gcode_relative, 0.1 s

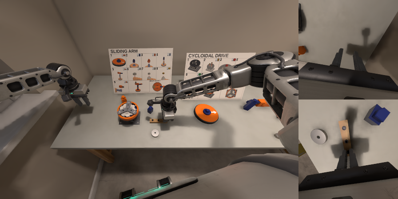R 377 -176 28, 0 0 -100, 99 -17 0, 9. L 550 250 92, 0 0 -100, 16 99 0, 32. Base. Head -14 49. Camera 116 -19 531, 64 -16 -75, -25 -97 0

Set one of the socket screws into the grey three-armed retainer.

T1 G91 G1 X0.0 Y0.1 Z2.1 A0.0 B0.0 C0.0 S0.3
